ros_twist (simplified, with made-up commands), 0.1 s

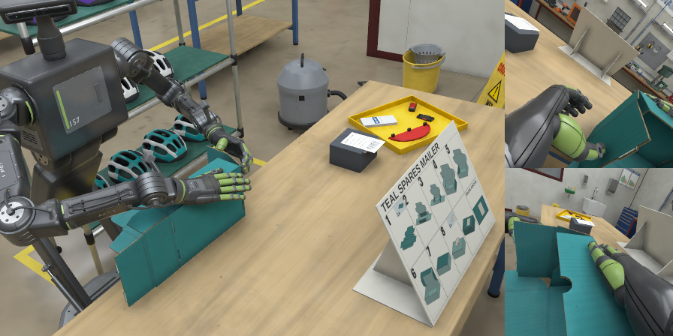R 501 31 958, -17 42 -89, 55 79 27, 30, tips 55 103 75, 27 144 97, 4 153 102, -18 147 95, -40 123 85. L 426 205 941, 48 -83 -29, -87 -50 0, 62, tips 15 -8 125, 21 -84 125, 4 -85 125, -13 -85 121, -27 -87 109. Base. Camera 1268 -747 1768, -52 65 -55, 81 59 -7

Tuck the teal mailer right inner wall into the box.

right_twist: {linear: {x: 0.000, y: 0.000, z: 0.000}, angular: {x: 0.03, y: 0.04, z: 0.00}}
right_gripper: {position: 0.031}
right_thumb: {thumb_x: 0.000, thumb_y: 0.000, thumb_z: 0.000}
right_index: {index_x: 0.000, index_y: 0.000, index_z: 0.000}
right_middle: {middle_x: 0.000, middle_y: 0.000, middle_z: 0.000}
right_ring: {ring_x: 0.000, ring_y: 0.000, ring_z: 0.000}
right_little: {little_x: 0.000, little_y: 0.000, little_z: 0.000}
left_twist: {linear: {x: -0.028, y: -0.138, z: -0.017}, angular: {x: -0.23, y: -0.12, z: 0.20}}
left_gripper: {position: 0.061}
left_thumb: {thumb_x: 0.000, thumb_y: 0.000, thumb_z: 0.000}
left_index: {index_x: 0.000, index_y: 0.000, index_z: 0.000}
left_middle: {middle_x: 0.000, middle_y: 0.000, middle_z: 0.000}
left_ring: {ring_x: 0.000, ring_y: 0.000, ring_z: 0.000}
left_little: {little_x: 0.000, little_y: 0.000, little_z: 0.000}
cmd_vel: {linear: {x: 0.000, y: 0.000}, angular: {z: 0.00}}
